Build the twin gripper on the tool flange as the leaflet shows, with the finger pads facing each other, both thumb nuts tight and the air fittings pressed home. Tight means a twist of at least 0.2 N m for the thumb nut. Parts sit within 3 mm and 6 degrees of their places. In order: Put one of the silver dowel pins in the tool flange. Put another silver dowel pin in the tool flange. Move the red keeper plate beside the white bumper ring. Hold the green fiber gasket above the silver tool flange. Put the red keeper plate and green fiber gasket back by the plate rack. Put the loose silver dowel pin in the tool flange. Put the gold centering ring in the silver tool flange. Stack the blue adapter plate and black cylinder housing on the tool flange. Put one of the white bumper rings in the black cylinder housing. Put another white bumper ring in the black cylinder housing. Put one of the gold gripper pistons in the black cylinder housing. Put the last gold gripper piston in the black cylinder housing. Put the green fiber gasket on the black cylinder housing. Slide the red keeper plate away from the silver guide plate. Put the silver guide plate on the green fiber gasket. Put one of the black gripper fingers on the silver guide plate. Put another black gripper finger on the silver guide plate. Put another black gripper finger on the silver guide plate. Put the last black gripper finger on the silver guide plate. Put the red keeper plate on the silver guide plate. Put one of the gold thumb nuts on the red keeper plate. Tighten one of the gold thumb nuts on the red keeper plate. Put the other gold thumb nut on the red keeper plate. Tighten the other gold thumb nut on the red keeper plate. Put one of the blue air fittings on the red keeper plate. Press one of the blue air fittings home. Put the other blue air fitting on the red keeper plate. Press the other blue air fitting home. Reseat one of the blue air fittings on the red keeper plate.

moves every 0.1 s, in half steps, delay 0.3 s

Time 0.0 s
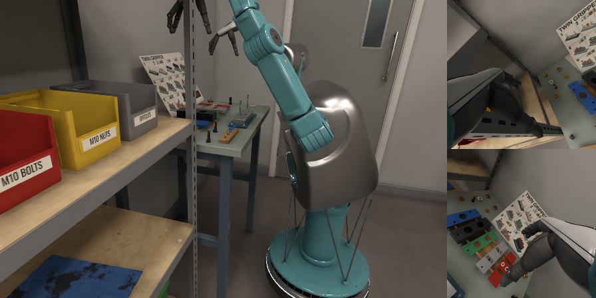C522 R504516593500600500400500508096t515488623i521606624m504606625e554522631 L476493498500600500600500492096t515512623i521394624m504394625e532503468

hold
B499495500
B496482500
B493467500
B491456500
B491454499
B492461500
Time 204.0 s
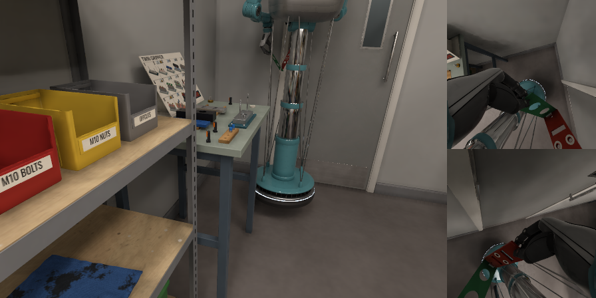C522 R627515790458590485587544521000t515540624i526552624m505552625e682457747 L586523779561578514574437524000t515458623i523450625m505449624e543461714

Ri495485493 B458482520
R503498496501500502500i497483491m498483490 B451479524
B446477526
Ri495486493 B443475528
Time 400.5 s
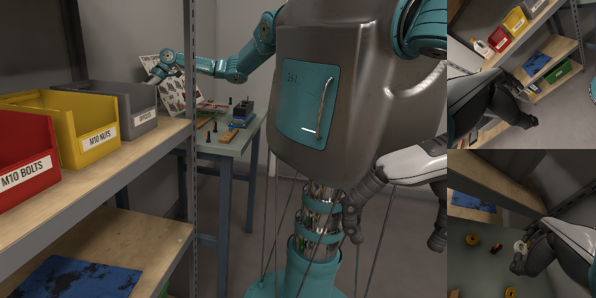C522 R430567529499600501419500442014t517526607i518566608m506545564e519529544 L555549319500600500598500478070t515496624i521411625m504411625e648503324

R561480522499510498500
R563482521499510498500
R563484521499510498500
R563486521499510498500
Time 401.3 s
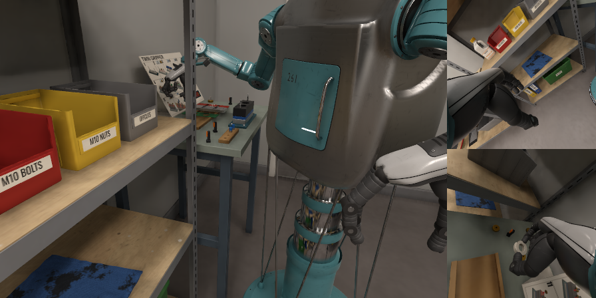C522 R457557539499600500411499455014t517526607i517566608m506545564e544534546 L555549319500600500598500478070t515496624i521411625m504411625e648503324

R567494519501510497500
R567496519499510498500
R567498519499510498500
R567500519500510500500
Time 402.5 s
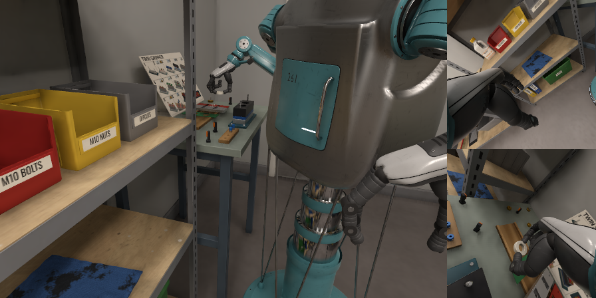C522 R503556552500600500402500479014t517526607i517566608m506545564e583538527 L555549319500600500598500478070t515496624i521411625m504411625e648503324

R561530515
R555532513501500497500
R540530510
R525526506
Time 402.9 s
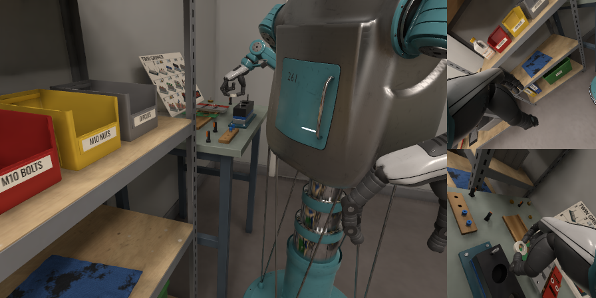C522 R516559555499600500402499482014t517526607i517566608m506545564e589539520 L555549319500600500598500478070t515496624i521411625m504411625e648502324

R510514502
hold
hold
R500504500
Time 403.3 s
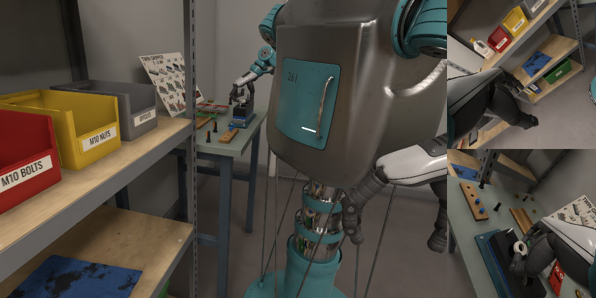C522 R525565557500600500402500482014t517526607i517566608m506545564e593539514 L555549319500600500598500478070t515496624i521411625m504411625e648502324

R499508498
R497508499
R498508501502500499500
R501508502
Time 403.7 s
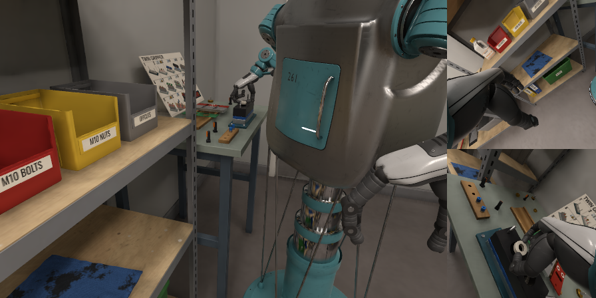C522 R525566557500600500402500482014t517526607i517566608m506545564e593539514 L555549319500600500598500478070t515496624i521411625m504411625e648502324

R500508500
R500506500
hold
hold
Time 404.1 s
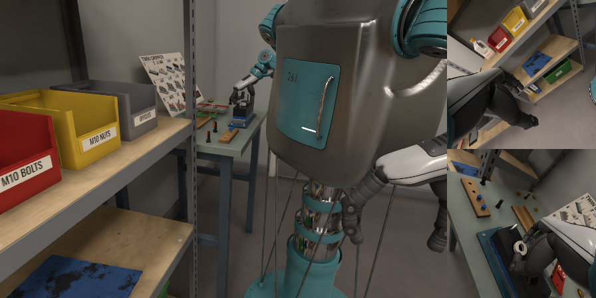C522 R525568557501600501402501482014t517526607i517566608m506545564e593540513 L555549319500600500598500478070t515496624i521411625m504411625e648502324

hold
hold
R500504500
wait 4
Rt499501499i501496498
Ri500499500
Rt500499500i500501500
Rt500498500
Rt500497500i500502500
Rt500497500i500503500
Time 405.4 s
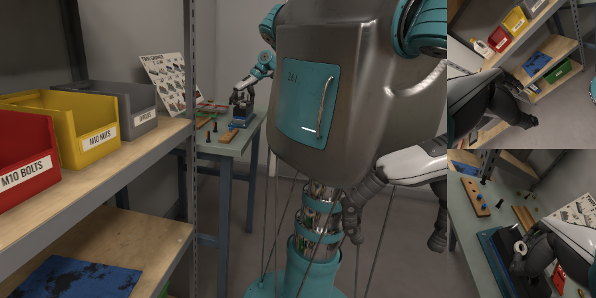C522 R525569557500600501402501482015t517526607i517566607m506545564e593540513 L555549319500600500598500478070t515496624i521411625m504411625e648502324

Rt499494501i499508500m500500502
Rt498492501i499510501m500499505
Ri498510501m500499507
Rt498494500i498507501m500499507
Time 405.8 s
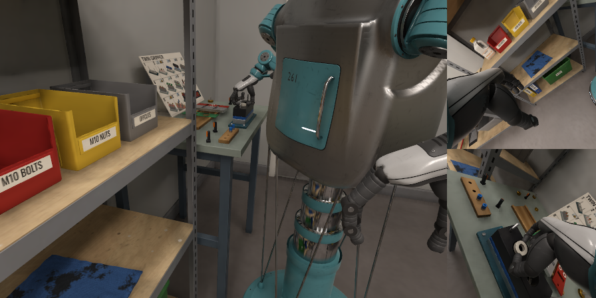C522 R525569557500600501402501482018t517523606i518568607m506545564e593540513 L555549319500600500598500478070t515496624i521411625m504411625e648502324

Rt500496500i499505501m500500505
R502504499t501499500i500501501m500500504
Rt501502500i500498500m500500501
Rt501504499i500495499m500500497
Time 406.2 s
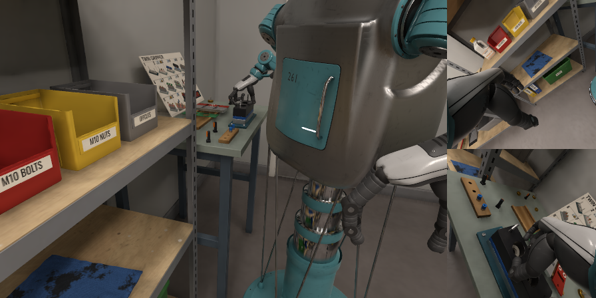C522 R525569557500600501402501482028t515517607i516577607m506543571e593540513 L555549319500600500598500478070t515496624i521411625m504411625e648502324

Rt501504499
R500500500t501504499m500500497
R496484500t501503500i500497501m500500497
R488464499t500499500i499502501m500500504
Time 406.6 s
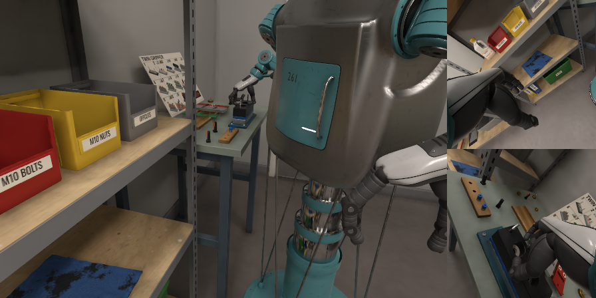C522 R525569557500600501402501482026t516518606i516575607m506543572e593540513 L555549319500600500598500478070t515496624i521411625m504411625e648502324

R470450497t500498501i500502501e488492535
R450444493
R430454489498498501500
R421468487
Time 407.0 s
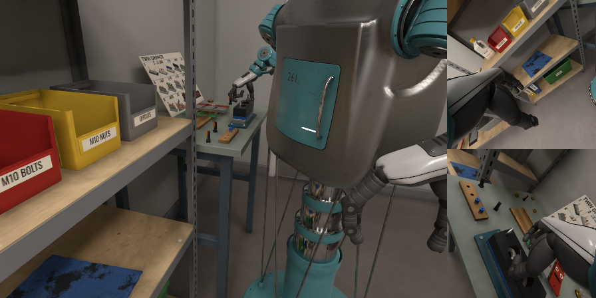C522 R523564557501600501402501483023t516520606i516574607m506543571e593538515 L555549319500600500598500478070t515496624i521411625m504411625e648502324

R416482483
R415490481
R413494480500498500500
R411498481e433508537
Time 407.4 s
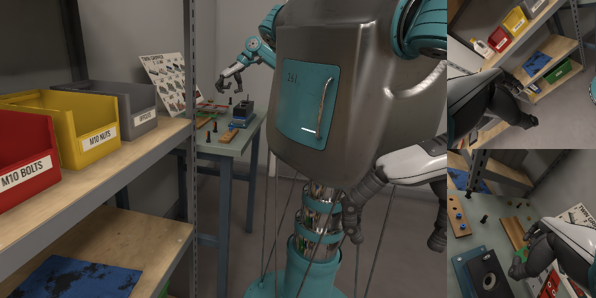C522 R508555554501600500402501482025t516519607i517575607m506543574e586537526 L555549319500600500598500478070t515496624i521411625m504411625e648503324

R413502480
R414504479
R415508476501498502500
R415510476
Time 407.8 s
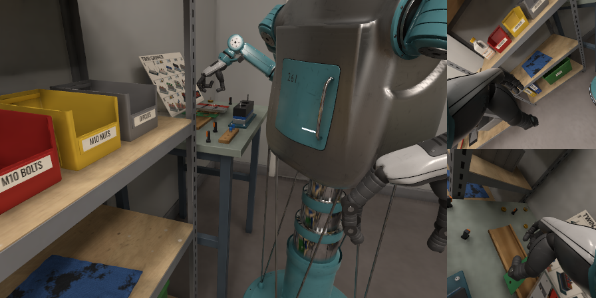C522 R489554550501600500402501481025t516519607i517575607m506543574e573538535 L555549319500600500598500478070t515496624i521411625m504411625e648503324

R415512476
R416512478
R416514478501498502500
R415514476
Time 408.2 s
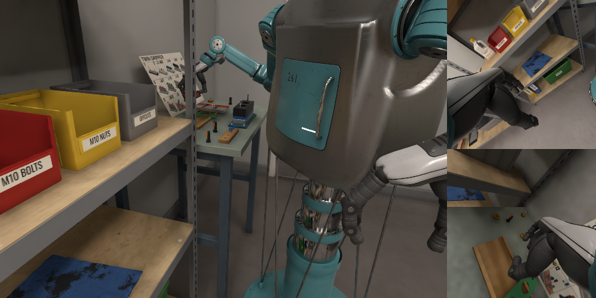C522 R470556545501600501402501480025t516519607i517575607m506543574e558538541 L555549319500600500598500478070t515496624i521411625m504411625e648502324

R415514476
R415514476
R415516476499498503500
R415518476
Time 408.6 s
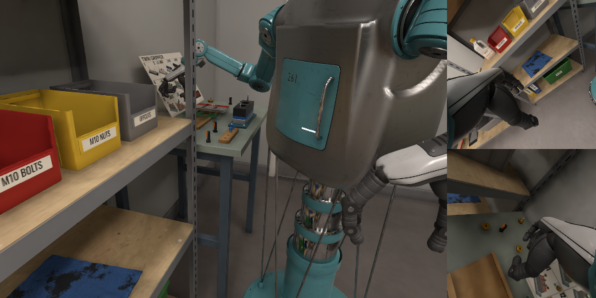C522 R452559539501600501402501479025t516519607i517575607m506543574e543536545 L555549319500600500598500478070t515496624i521411625m504411625e648502324

R415518476
R413518475
R414518477
R418518477499498503500
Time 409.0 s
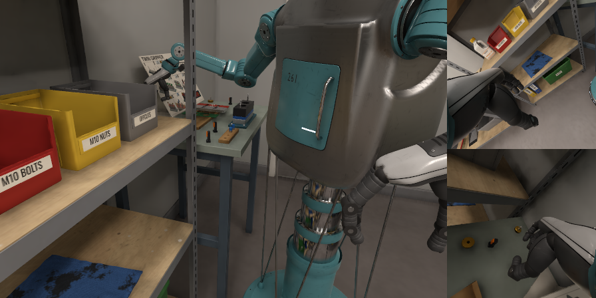C522 R433562534501600501402501478025t516519607i517575607m506543574e527532545 L555549319500600500598500478070t515496624i521411625m504411625e648502324

R433514481
R452510488
R474506492
hold
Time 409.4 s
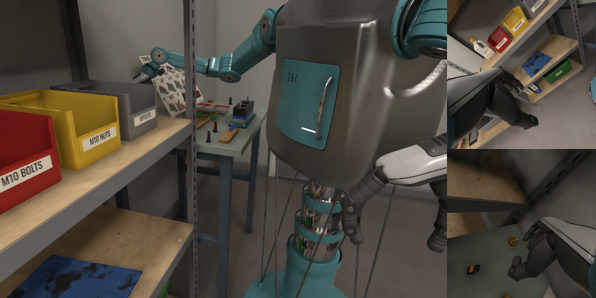C522 R414566529501600500403501477025t516519607i517575607m506543574e508527540 L555549319500600500598500478070t515496624i521411625m504411625e648502324

hold
hold
hold
hold
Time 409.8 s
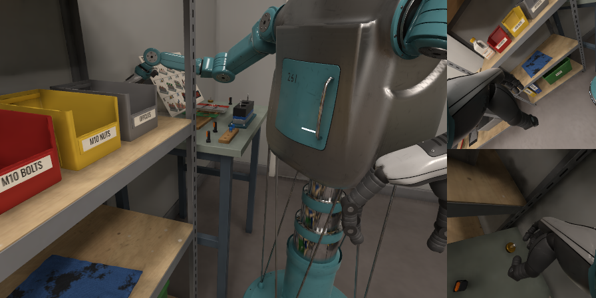C522 R410567528500600500403500477025t516519607i517575607m506543574e505527537 L555549319500600500598500478070t515496624i521411625m504411625e648502324

Rt501498504i500503506m500500504
Rt502491513i501513515m499504521
Rt501481516i503527515m499525542
Rt497474512i505529508m500548544
Rt497478505i506518502m501558530
Rt499487501i505505501
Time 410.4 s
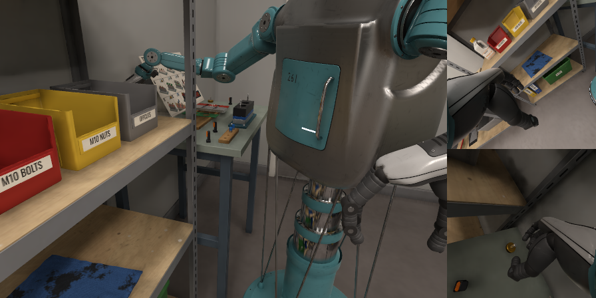C522 R410567528500600500403500477030t517516611i516580614m506543580e505527537 L555549319500600500598500478070t515496624i521411625m504411625e648502324

Rt500495499m501519501
Rt500498499m500507499
hold
hold
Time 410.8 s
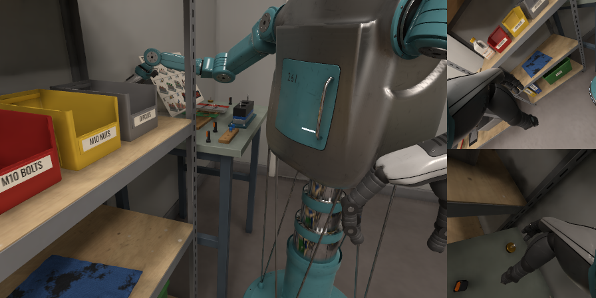C522 R410567528500600500403500477096t515490624i523608623m506599626e505527537 L555549319500600500598500478070t515496624i521411625m504411625e648502324

Rm500501500
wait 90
R494502501t500508502i500497501m500498500
R487502500t500514502i500492501m500492500
R481504498t500518501i500488500m500488500
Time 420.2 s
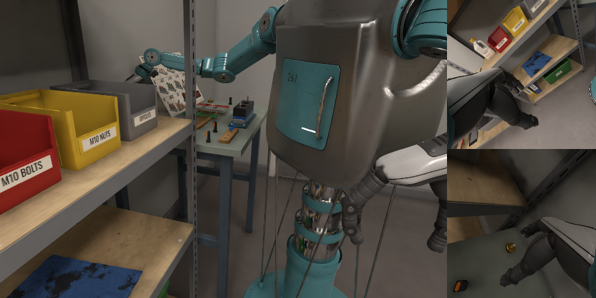C522 R410567528500600500403500477096t515488623i524605625m506606625e505527537 L555549319500600500598500478070t515496624i521411625m504411625e648502324

R477504498t500513500m500488500
R474508497t500511500i500496498m500488500
R475512499t500512500i500495499m500488500
R479516499t500516500i500489500m500488500
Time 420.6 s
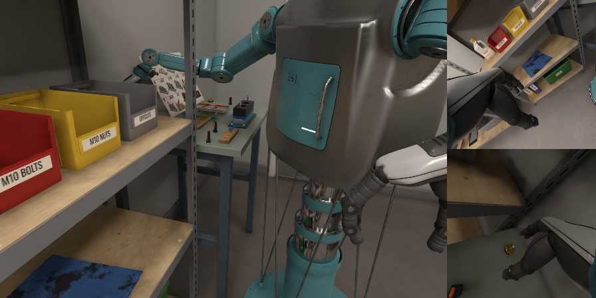C522 R408568528500600500403500477082t515500625i524596627m506599625e502527536 L555549319500600500598500478070t515496624i521411625m504411625e648502324

R484520499t500513500i500487500m500488500
R488522499503500501500t500509500i500488500m500488500
R493524499t500501500i500488500m500488500
R497528499t500501500i500490500m501495500
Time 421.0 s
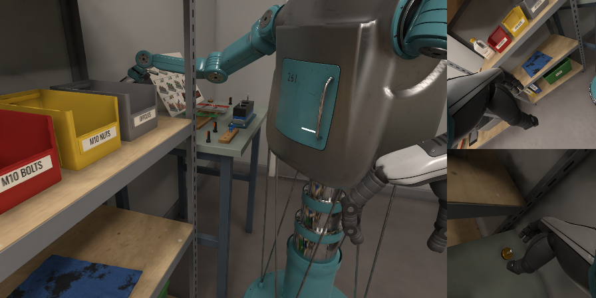C522 R403570528500600500403500477055t515515624i523587625m506584625e497526531 L555549319500600500598500478070t515496624i521411625m504411625e648502324

R498526501t500502500i500495500m501495500
R498522501t500500499i501500500m500499500
R498516501t500505499i500499499m500496499
R500508500t499500500i500499500m500499500
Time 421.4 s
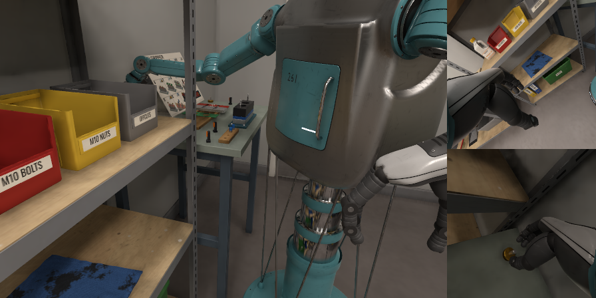C522 R401576528500600501403500477034t515522624i524572625m506571625e495527528 L555549319500600500598500478070t515496624i521411625m504411625e648502324

Rt500504500i500497500m500498500
Rt501506499i500496500m500497499
Rt500499500i500501500m499500500
Ri500501500m500501500
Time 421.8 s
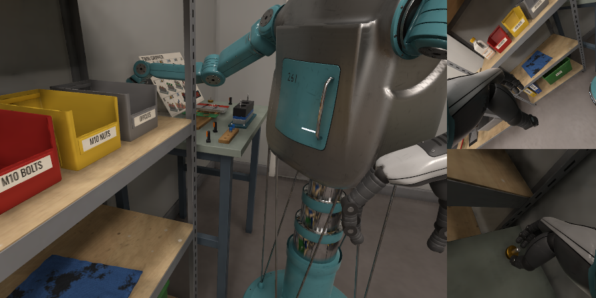C522 R401579528500600501403500477029t515525624i524570625m507568625e495528527 L555549319500600500598500478070t515496624i521411625m504411625e648502324

R500504500t500496501
R500508500497502499500t500501500i500498500m500498500
Rt500504500i500496500m500496500
R498502501500500500500i500496500
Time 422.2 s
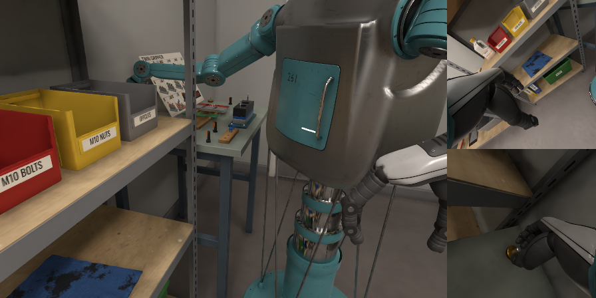C522 R401579528499600501403500477028t515526624i524569625m506568625e495528527 L555549319500600500598500478070t515496624i521411625m504411625e648502324

R500500500t500504500i500496500m500496500
Rt500503500i500496500m500496500
Rt500503500i500496500m500496500
Rt500503500i500496500m500496500
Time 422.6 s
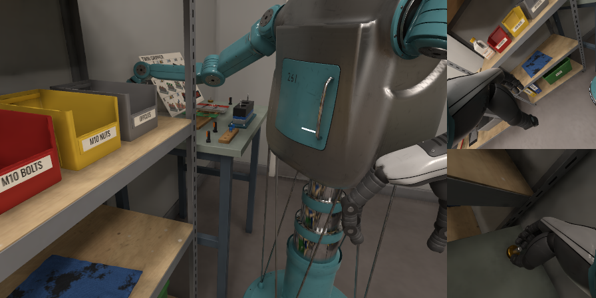C522 R401580528500600500402500478021t515528624i524566625m506565625e495529527 L555549319500600500598500478070t515496624i521411625m504411625e648502324

Rt500503500i500496500m500496500
Rt500503500i500495500m500496500
Rt500503500i500495500m500496500
Rt500503500i500495500m500496500
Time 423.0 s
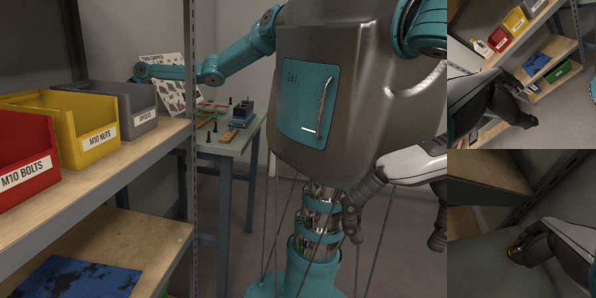C522 R401580528500600500403500478014t515531624i524562625m506560625e495529527 L555549319500600500598500478070t515496624i521411625m504411625e648502324

Rt500503500i500495500m500496500
Rt500504500i500495500m500496500
Rt500501500i500499500m500500499
Rt500504499i499498499m500499499
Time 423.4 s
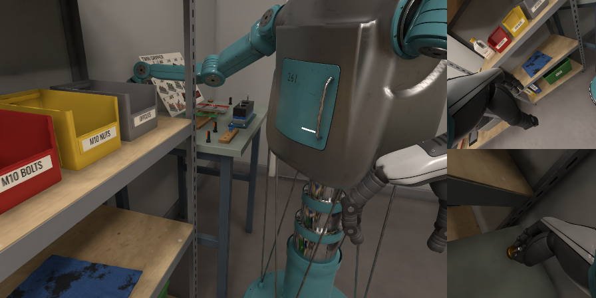C522 R401580528500600500403500478006t516535624i524556625m506556625e495529527 L555549319500600500598500478070t515496624i521411625m504411625e648502324

Rt500507498i499498498
Ri499497498m500498499
Rt501507498i499495498m500497499
Ri499495499
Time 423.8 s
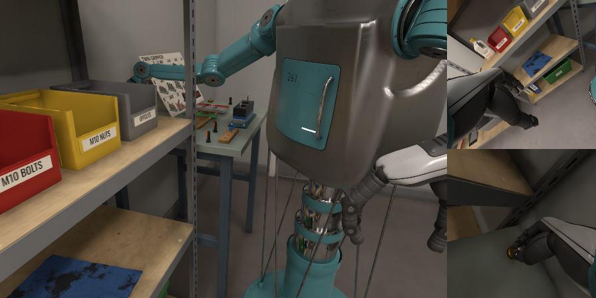C522 R401580528500600500403500478003t515535624i524554626m506554624e495529527 L555549319500600500598500478070t515496624i521411625m504411625e648502324

hold
hold
R500496500
R500492500
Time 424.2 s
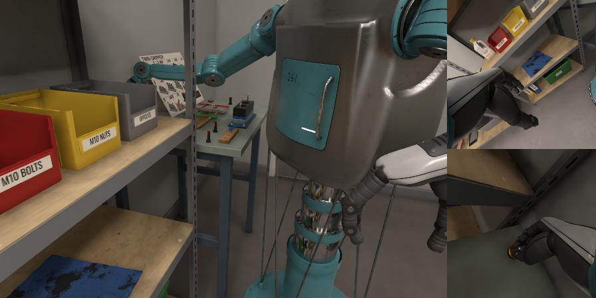C522 R401580528500600500403500478001t515537624i524554625m506553624e495529527 L555549319500600500598500478070t515496624i521411625m504411625e648502324

R500486500
R500482500
R500476500
R499472498
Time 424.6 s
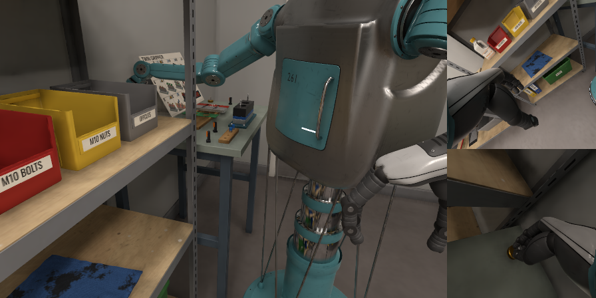C522 R401579528500600500403500478001t515537624i524553626m506553624e495528527 L555549319500600500598500478070t515496624i521411625m504411625e648502324

R499482498t501507498m500497499
Rt501509497i498495498
Rm499496499
Rt501510497i498494498m499496498
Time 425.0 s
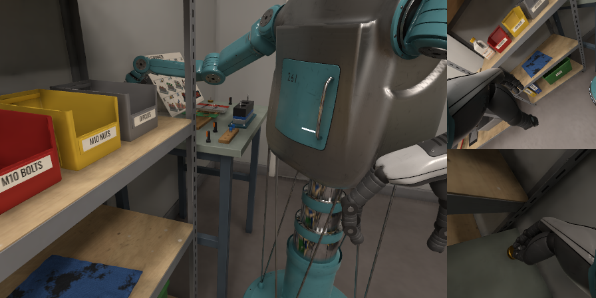C522 R401574527500600500403500478001t515537624i524553626m506553624e495527528 L555549319500600500598500478070t515496624i521411625m504411625e648502324

R503496501t501509497
R507484501
R512470503
R530460508
